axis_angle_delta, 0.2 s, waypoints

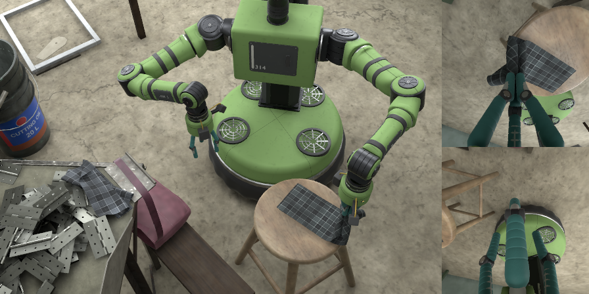R 400 -175 537, 11 7 -99, 0 -100 -7, 68. L 570 292 580, 4 -3 -100, 50 -87 5, 4. Camera 1305 186 1872, -56 -19 -81, -23 97 -7

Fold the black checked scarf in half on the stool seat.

right position: 2.0 6.5 0.4; rotation: 0.58 -0.82 0.00 4.3; gripper: 6.1
left position: 0.9 2.1 -1.5; rotation: -0.56 -0.83 0.00 1.8; gripper: 0.0
